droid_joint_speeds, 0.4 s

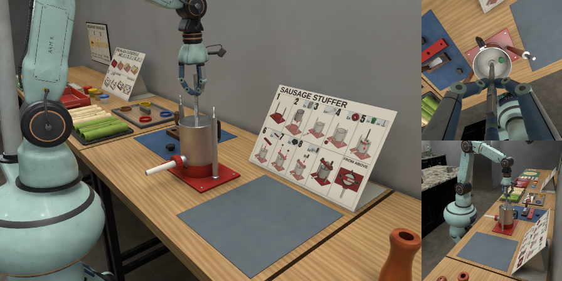R joints 9 3 103 2 66 140, 411 -62 291, 1 0 -100, -86 -51 -1, 7, tips 0 -12 146, 10 7 146, -8 5 145. Torso joints 277. Base. Camera -196 -913 566, 57 72 -40, 78 -62 -3

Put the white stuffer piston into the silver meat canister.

[0.00, 0.02, 0.05, 0.00, -0.07, 0.00, 0.80, 0.000, 0.000, 0.000, 0.000, 0.000, 0.000, 0.000, 0.000, 0.000, 0.000, 0.000, 0.000, 0.000]
